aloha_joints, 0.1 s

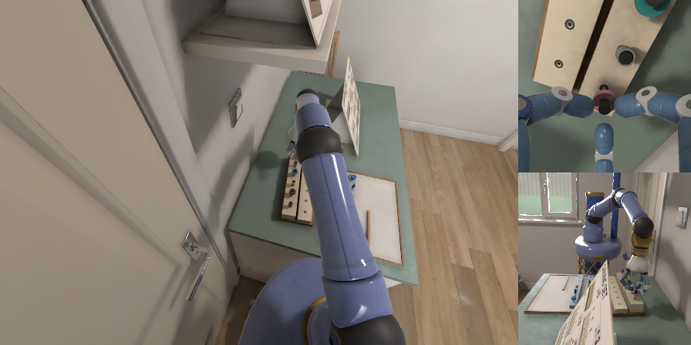R joints -29 64 -25 54 24 67 -81, 651 195 95, 0 0 -100, 3 100 0, 22, tips 0 -19 132, 16 9 132, -17 9 132. Torso joints 586. Base. Camera 11 172 782, 57 17 -80, 28 -96 0
[-0.506, 1.116, -0.433, 0.935, 0.420, 1.164, -1.406, 0.16, 0.000, -0.019, 0.132, 0.016, 0.009, 0.132, -0.017, 0.009, 0.132, 0.586, 0.000, 0.000, 0.000]

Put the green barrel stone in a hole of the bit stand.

[-0.503, 1.094, -0.434, 0.918, 0.409, 1.203, -1.398, 0.16, 0.000, -0.019, 0.132, 0.016, 0.009, 0.132, -0.017, 0.009, 0.132, 0.586, 0.000, 0.000, 0.000]
